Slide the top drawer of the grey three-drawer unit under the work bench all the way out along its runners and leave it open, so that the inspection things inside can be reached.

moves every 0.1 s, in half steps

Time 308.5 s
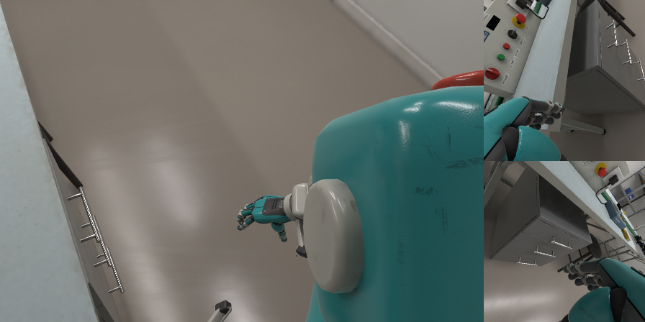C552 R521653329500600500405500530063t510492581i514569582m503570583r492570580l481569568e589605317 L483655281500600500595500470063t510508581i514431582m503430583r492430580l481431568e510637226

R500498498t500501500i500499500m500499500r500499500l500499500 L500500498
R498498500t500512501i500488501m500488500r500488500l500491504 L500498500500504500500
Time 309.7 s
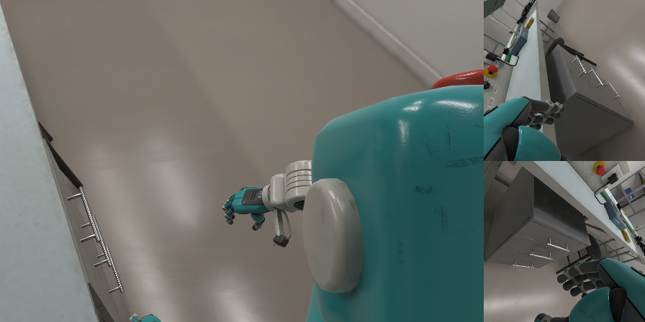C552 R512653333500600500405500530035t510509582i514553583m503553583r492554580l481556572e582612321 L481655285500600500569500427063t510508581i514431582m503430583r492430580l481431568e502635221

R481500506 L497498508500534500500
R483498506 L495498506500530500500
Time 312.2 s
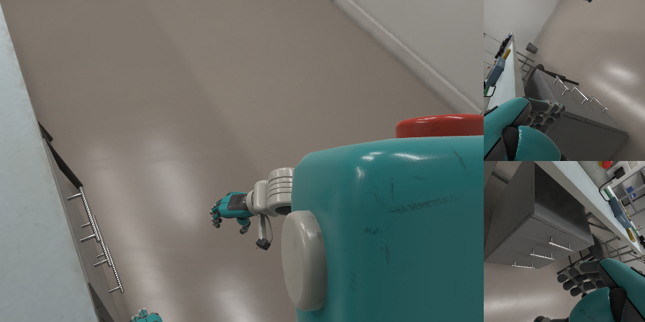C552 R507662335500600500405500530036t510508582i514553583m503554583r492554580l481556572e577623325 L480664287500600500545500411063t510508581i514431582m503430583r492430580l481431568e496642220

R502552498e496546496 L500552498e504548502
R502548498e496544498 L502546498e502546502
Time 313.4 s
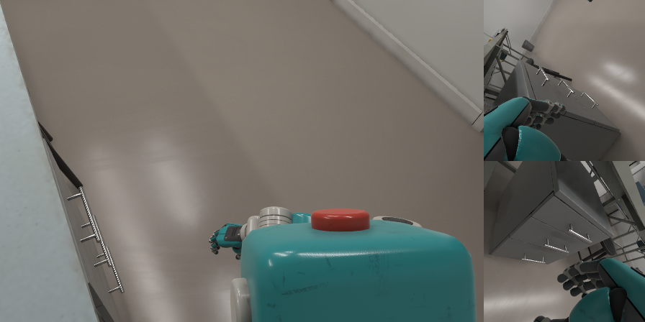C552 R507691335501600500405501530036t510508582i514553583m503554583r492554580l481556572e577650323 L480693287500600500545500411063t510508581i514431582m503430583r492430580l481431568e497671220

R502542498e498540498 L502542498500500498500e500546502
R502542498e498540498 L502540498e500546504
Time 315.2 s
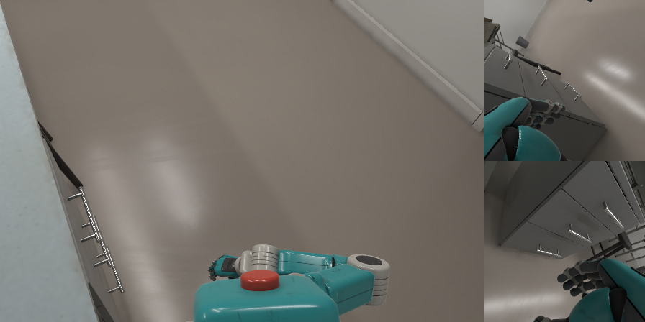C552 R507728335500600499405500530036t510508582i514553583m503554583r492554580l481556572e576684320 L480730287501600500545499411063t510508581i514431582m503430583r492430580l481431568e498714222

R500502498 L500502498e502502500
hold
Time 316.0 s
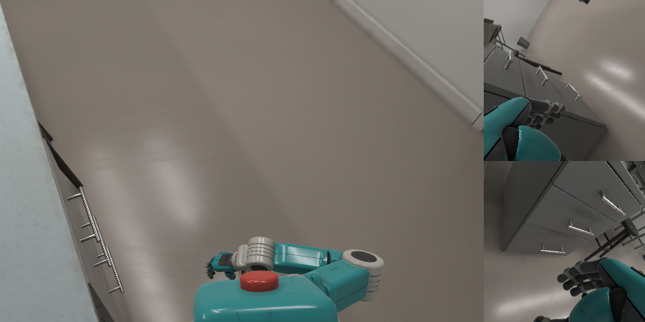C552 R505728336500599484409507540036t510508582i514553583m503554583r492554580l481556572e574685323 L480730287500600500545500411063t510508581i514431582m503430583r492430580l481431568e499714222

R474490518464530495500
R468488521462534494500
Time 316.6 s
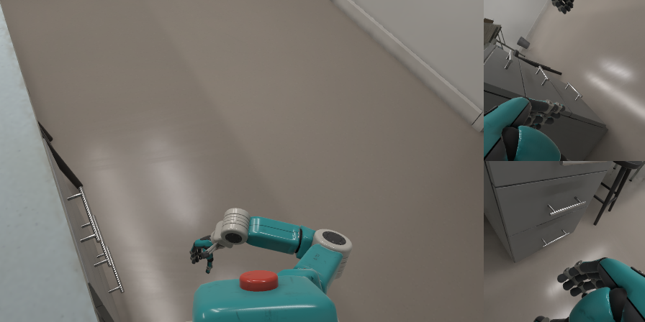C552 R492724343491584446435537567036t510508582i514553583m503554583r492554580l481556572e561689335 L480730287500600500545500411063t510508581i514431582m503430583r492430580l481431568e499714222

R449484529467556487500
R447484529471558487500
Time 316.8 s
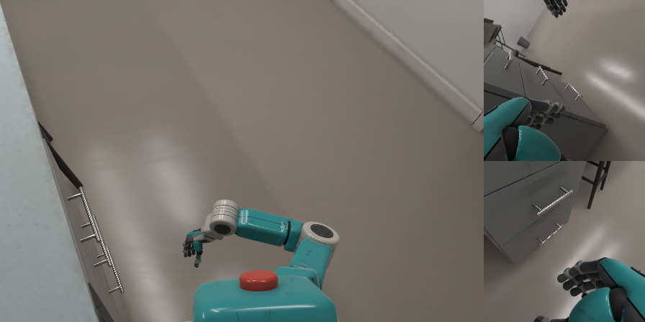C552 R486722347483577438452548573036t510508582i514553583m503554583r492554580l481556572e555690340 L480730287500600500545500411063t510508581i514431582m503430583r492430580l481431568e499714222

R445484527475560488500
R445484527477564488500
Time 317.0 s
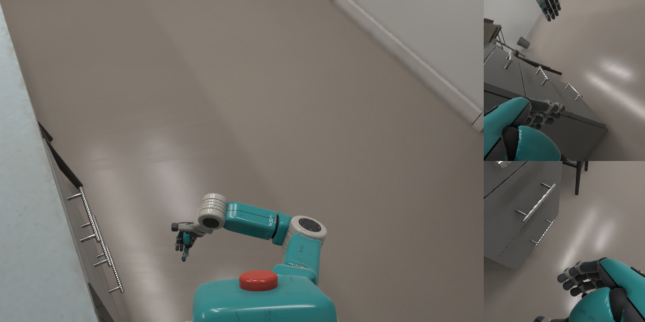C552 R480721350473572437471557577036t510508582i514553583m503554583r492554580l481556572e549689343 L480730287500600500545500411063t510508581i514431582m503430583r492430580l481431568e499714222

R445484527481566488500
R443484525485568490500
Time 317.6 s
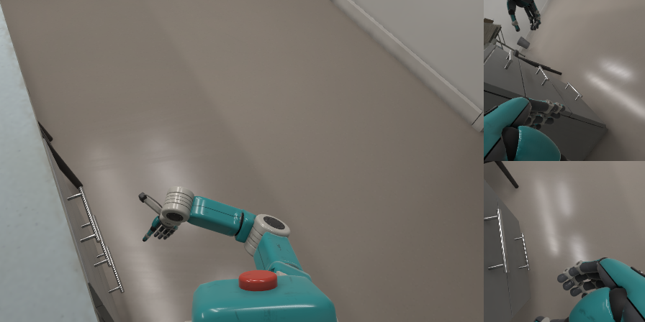C552 R461717358437567462532567567036t510508582i514554583m503554583r492554580l481556572e529692345 L480730287500600500545500411063t510508581i514431582m503430583r492430580l481431568e499714222

R454490516499566506500
R456490514501564510500
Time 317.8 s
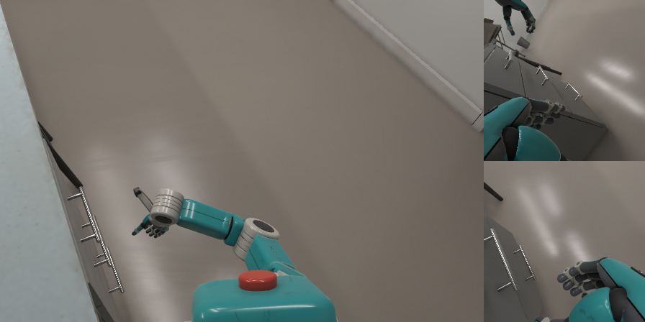C552 R456716360428566478545568557036t510508582i514554583m503554583r492554580l481556572e523693343 L480730287500600500545500411063t510508581i514431582m503430583r492430580l481431568e499714222

R461492510501560512500
R465494507503554514500
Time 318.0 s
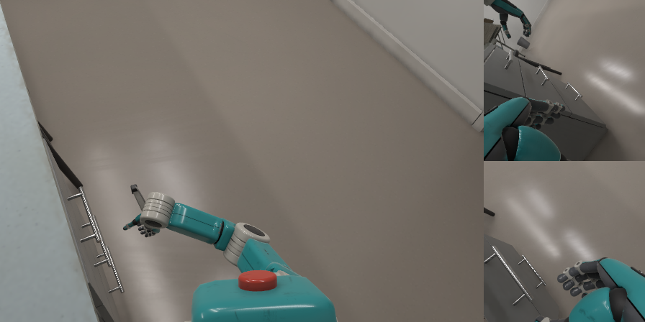C552 R452715362422562495553570547036t510508582i514554583m503554583r492554580l481556572e518694341 L480730287500600500545500411063t510508581i514431582m503430583r492430580l481431568e499714222

R471496505505550515500
R478496504504544517500
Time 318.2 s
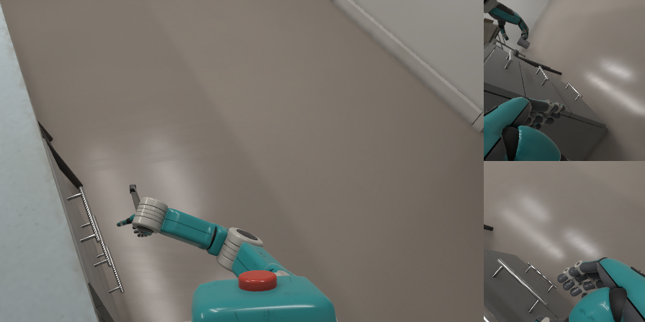C552 R449715363419558510557573539036t510508582i514554583m503554583r492554580l481556572e515696339 L480730287500600500545500411063t510508581i514431582m503430583r492430580l481431568e499714222

R484496502504538517500e474514473
R490498499503530512500e479518472
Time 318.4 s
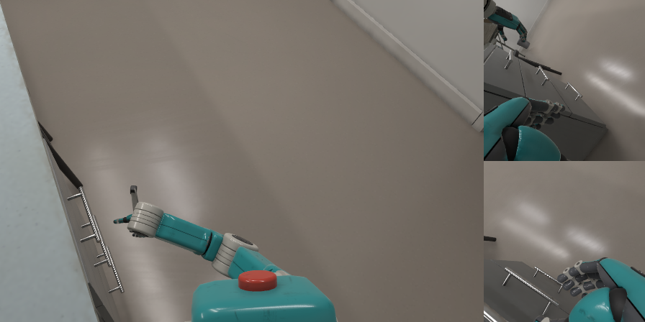C552 R447714364418553522557575532036t510508582i514554583m503554583r492554580l481556572e512697336 L480730287500600500545500411063t510508581i514431582m503430583r492430580l481431568e499714222

R496498498501516506500e486512481
R500498498502506502500
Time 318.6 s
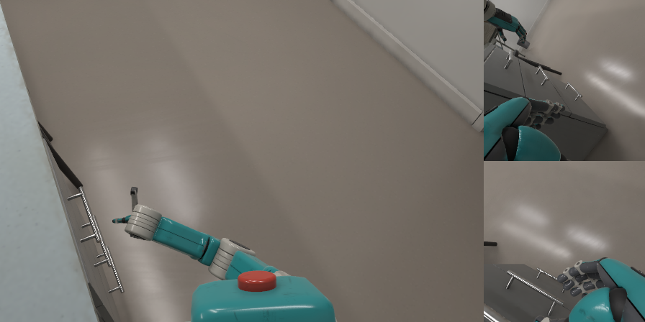C552 R446714364418552525557576530036t510508582i514554583m503554583r492554580l481556572e511699334 L480730287500600500545500411063t510508581i514431582m503430583r492430580l481431568e499714222

hold
hold
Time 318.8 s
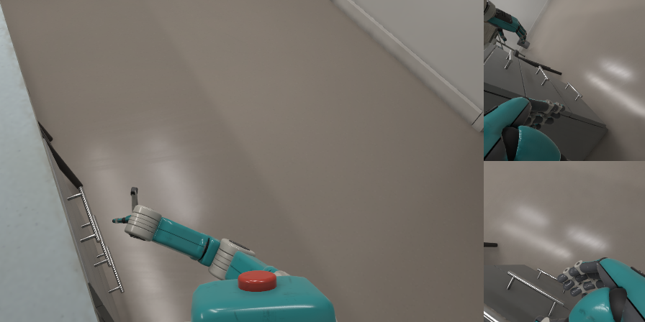C552 R446714364418551526557576530036t510508582i514554583m503554583r492554580l481556572e511699334 L480730287500600500545500411063t510508581i514431582m503430583r492430580l481431568e499714222

R492502499
R480504498
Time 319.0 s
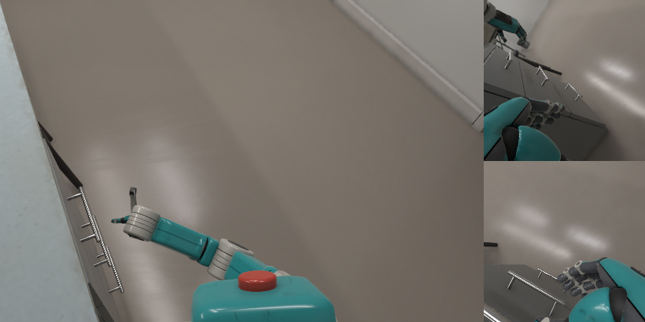C552 R445715364418551526558576530036t510508582i514554583m503554583r492554580l481556572e510699334 L480730287500600500545500411063t510508581i514431582m503430583r492430580l481431568e499714222

R468508497e462494478
R460512496500500502500e453494469
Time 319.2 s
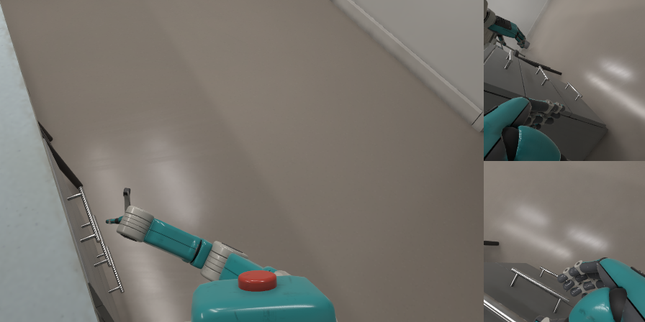C552 R441716364418551526557576530036t510508582i514554583m503554583r492554580l481556572e507698332 L480730287500600500545500411063t510508581i514431582m503430583r492430580l481431568e499714222

R452516497e449484471
R450518501
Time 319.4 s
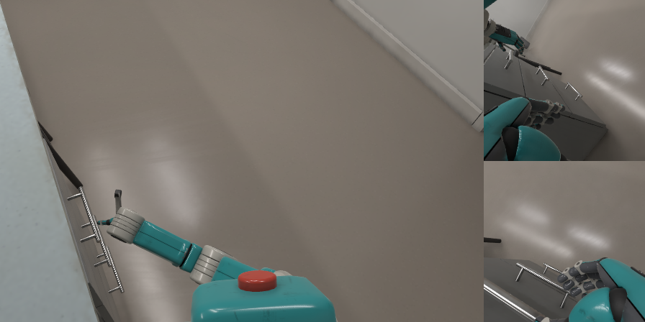C552 R436718364418551526557577529036t510508582i514554583m503554583r492554580l481556572e502697329 L480730287500600500545500411063t510508581i514431582m503430583r492430580l481431568e499714222

R451518503
R457518506t500501500m500499500r500497500l501497500
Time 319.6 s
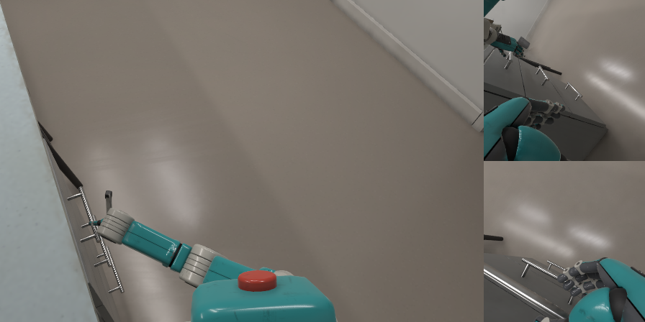C552 R430720365418551526557577530036t510508582i514554583m503554583r492554580l481556572e497693327 L480730287500600500545500411063t510508581i514431582m503430583r492430580l481431568e499714222

R467516505t500512498i500494499m500497499
R478512504t500505500i500495500m500495500r500496500l500497500
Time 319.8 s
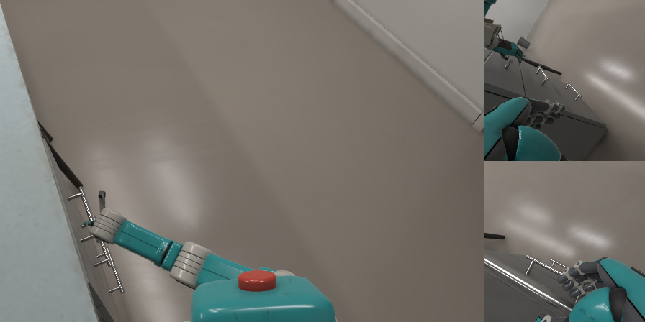C552 R427722366418551526557577530028t510513582i514550582m503552582r492552580l482553572e492689327 L480730287500600500545500411063t510508581i514431582m503430583r492430580l481431568e499714222

R488506501t500505500i500495500m500495500r500495500l500497500
R496502500t500502500i500496500m500496500r500495500l500497500
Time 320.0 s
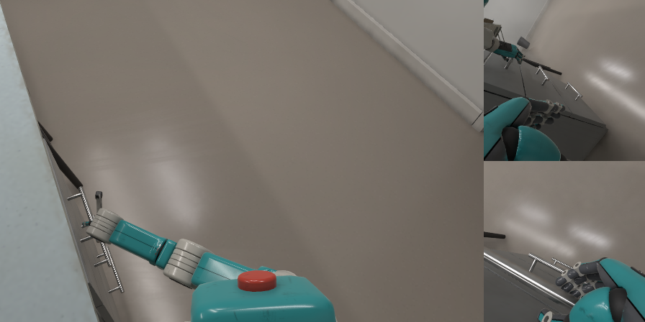C552 R425723366418551526557577530024t510514582i514548583m503548583r492549580l482551572e490685326 L480730287500600500545500411063t510508581i514431582m503430583r492430580l481431568e499714222

Rt500503500i500496500m500495500r500495500l500497500
Rt500504500i500496500m500495500r500495500l500497500
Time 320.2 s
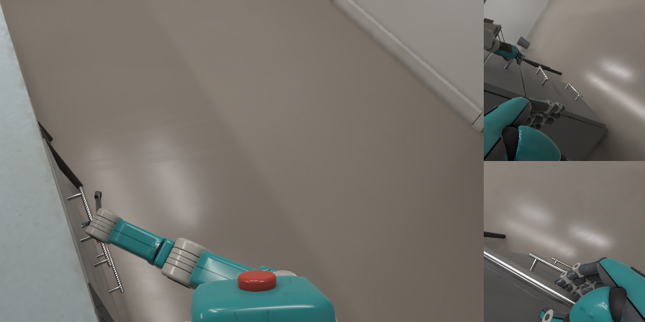C552 R425723366418551526557577530019t510516582i514545582m503546583r492546580l482550572e489684326 L480730287500600500545500411063t510508581i514431582m503430583r492430580l481431568e499714222

R504498496i500496500m500495500r500495500l500497500
Rt500504500i500496500m500495500r500495500l500496500
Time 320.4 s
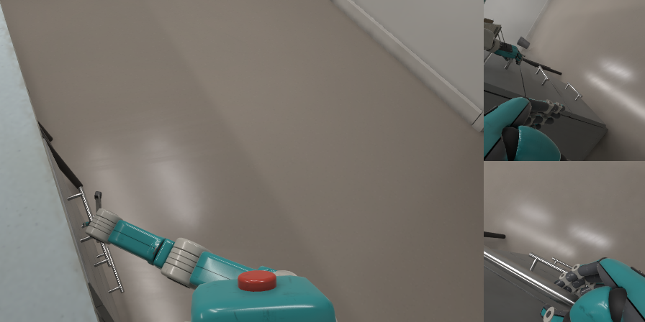C552 R425724366418551526557577530014t510519582i514543582m503543583r492543580l482548572e489684326 L480730287500600500545500411063t510508581i514431582m503430583r492430580l481431568e499714222

R504496498i500496500m500495500r500495500l500496500
Rt500503500i500496500m500495500r500494500l500495500
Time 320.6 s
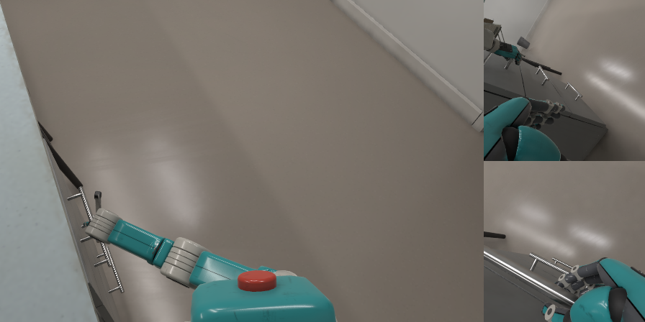C552 R425723366418551526557577530010t510520582i514540583m503539583r492539581l482545572e488683326 L480730287500600500545500411063t510508581i514431582m503430583r492430580l481431568e499714222

R504496496t500504500i500496500m500495500r500494500l500494500
Ri500496500m500495500r500494500l500494500
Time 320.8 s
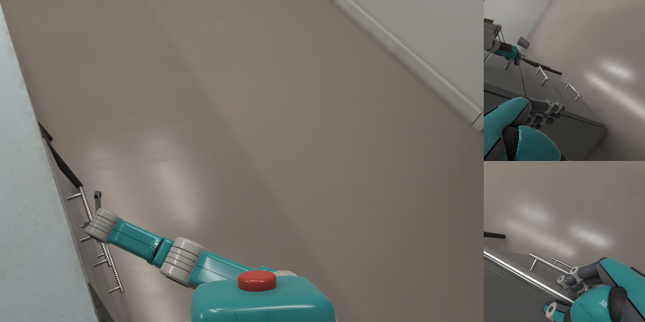C552 R425723366418551526557577530005t510523582i514538583m503536583r492536581l482541573e488683326 L480730287500600500545500411063t510508581i514431582m503430583r492430580l481431568e499714222

Rt500504500i500496500m500495500l500494500
Rt500504500i500495500m500496500l500494500
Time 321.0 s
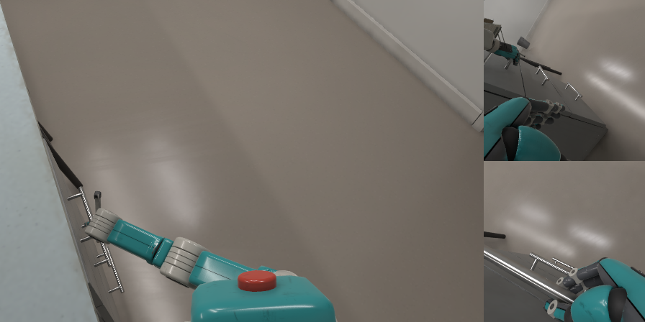C552 R425723366418551526557577530001t510524582i514536583m503533583r492533581l481538573e488683326 L480730287500600500545500411063t510508581i514431582m503430583r492430580l481431568e499714222

Rt500504500i500496500l500495499
Rt501512495i499495497m500497498r500496500l501494499
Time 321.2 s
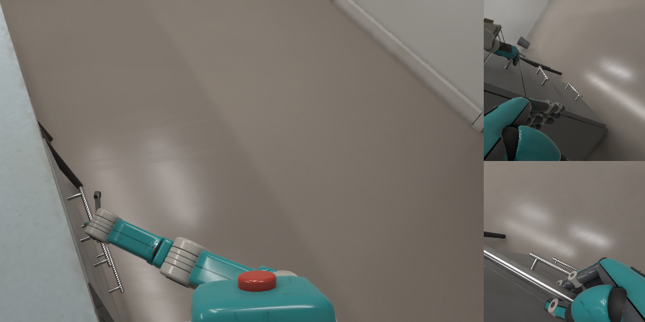C552 R425723366418551526557577530000t510525583i514534583m503532583r492533581l481534572e488683326 L480730287500600500545500411063t510508581i514431582m503430583r492430580l481431568e499714222

R508498499t503526484i499487492m501494495l501496500
R516498502502500500500t507534471i499481486m501491493
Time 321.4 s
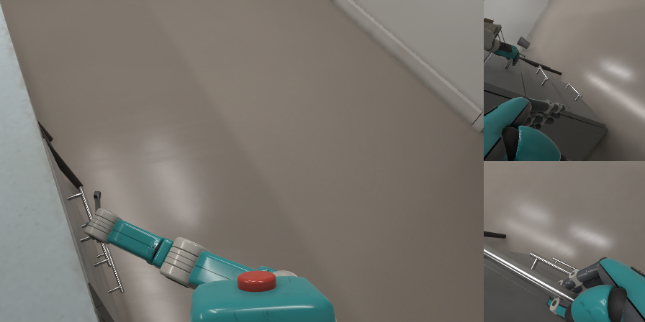C552 R425723366418551526557577530000t510528581i513532581m504530581r492530581l482532572e488683326 L480730287500600500545500411063t510508581i514431582m503430583r492430580l481431568e499714222

R527498509i499482488
R539498514500500498500t507531474
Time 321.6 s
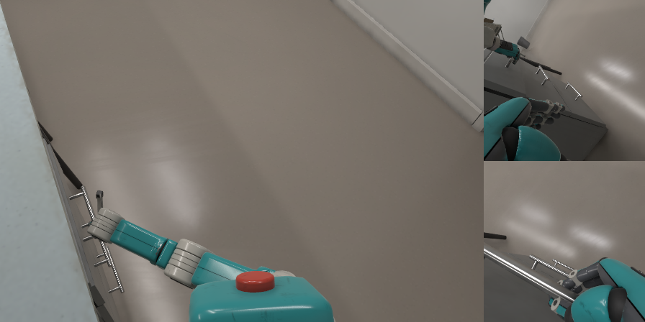C552 R426723367418550526557577530000t509529580i513531581m503529580r492529581l482531572e490686327 L479730287500600500545500411063t510508581i514431582m503430583r492430580l481431568e499714222

R552498521500500496500i499484489
R562498528502500496500t507531474
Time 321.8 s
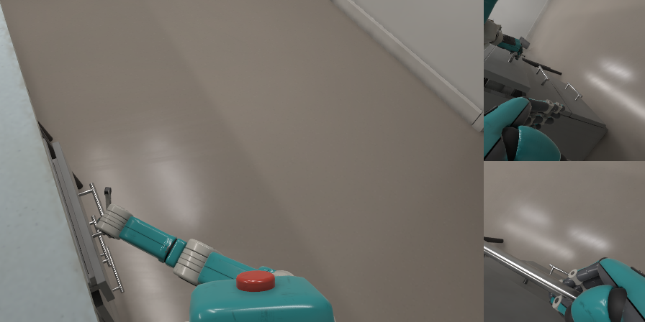C552 R432723370419552526558575531000t510531579i514532581m503529580r492529581l482531572e494689328 L480730287500600500545500411063t510508581i514431582m503430583r492430580l481431568e499714222

R571500533502500496500l501498499
R579500536502500496500t507528476
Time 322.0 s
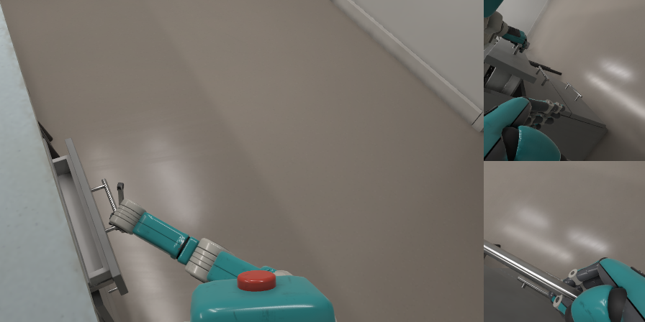C552 R439723374419553527559574531000t510531579i514532581m503529580r492529581l483530572e500693331 L480730287500600500545500411063t510508581i514431582m503430583r492430580l481431568e499714222

R586500541503500494500
R594498545505500494500
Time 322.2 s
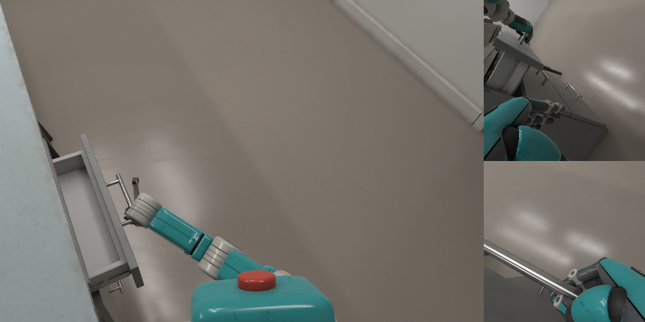C552 R448723378420554527560573532000t510532579i514532581m503529580r492529581l483529572e506696333 L480730287500600500545500411063t510508581i514431582m503430583r492430580l481431568e499714222

R600498548505500494500
R602498550503502492500
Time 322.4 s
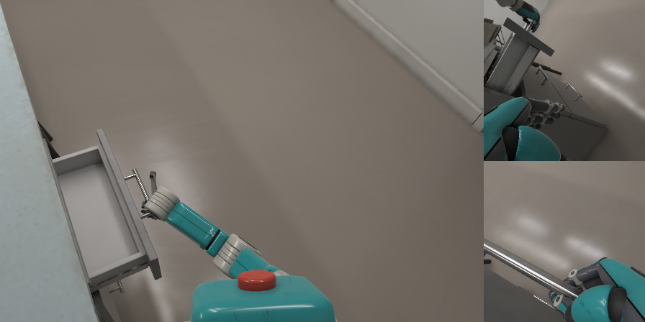C552 R458723383422555528562571533000t510532579i514532581m503529580r492529581l483529572e514698336 L480730287500600500545500411063t510508581i514431582m503430583r492430580l481431568e499714222

R604498550503502492500
R604498550505500494500
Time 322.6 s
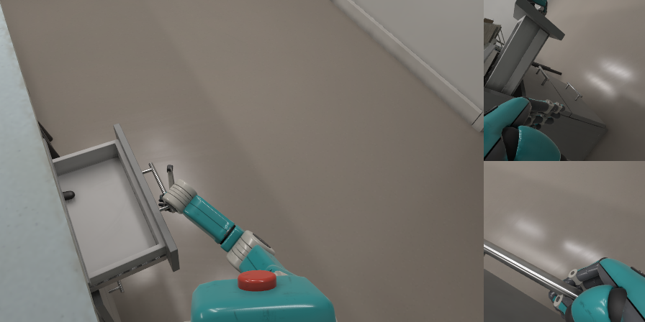C552 R468724389423557529564569534000t510532579i514531581m503529580r492529581l483529572e521699338 L480730287500600500545500411063t510508581i514431582m503430583r492430580l481431568e499714222

R603498552505500494500
R603496552503500492500
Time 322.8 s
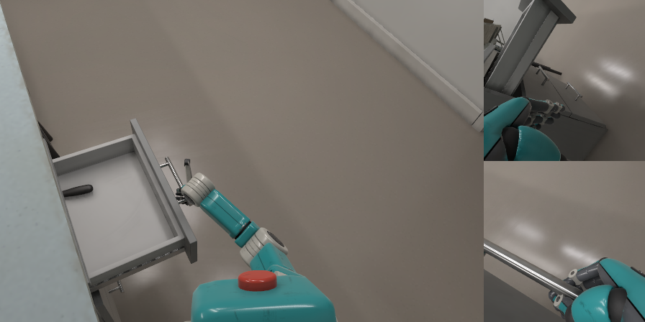C552 R479724394424558529565567535000t510532579i514531581m503529580r492529581l483529572e528698340 L480730287500600500545500411063t510508581i514431582m503430583r492430580l481431568e499714222

R602496550503500492500
R600496550505502494500t507527477
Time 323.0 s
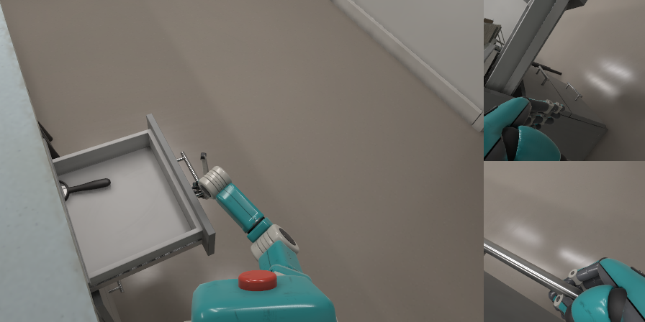C552 R489724400426560530567565535000t510532579i514531581m503529580r492529581l483529572e534697341 L480730287500600500545500411063t510508581i514431582m503430583r492430580l481431568e499714222

R596496548505502494500
R590496545505500494500
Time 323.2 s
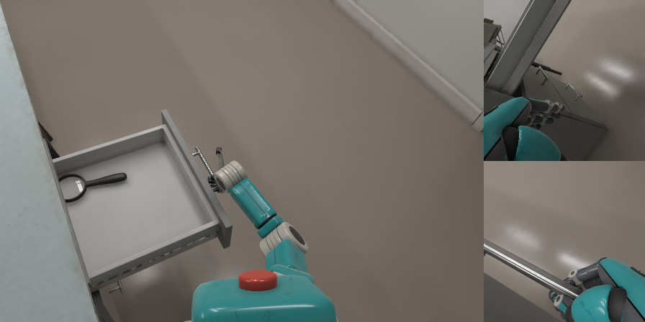C552 R499724405427561531568564536000t510532579i514532581m503529580r492529581l483529572e539695342 L480730287500600500545500411063t510508581i514431582m503430583r492430580l481431568e499714222

R582496540503500494500
R575496535503500494500
